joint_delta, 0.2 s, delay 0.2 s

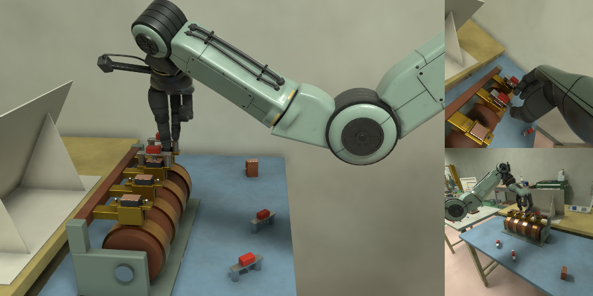R joints 8 40 80 -39 -107 62, 707 -213 1039, 0 -1 -100, 6 -100 1, 30, tips 20 32 149, 30 81 150, 8 81 150, -13 48 79. Torso joints 699. Base. Camera 528 546 1332, 8 -92 -38, -100 -8 -1

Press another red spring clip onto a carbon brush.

R531394683543506351501t500500500i501500500m500500500r500500500
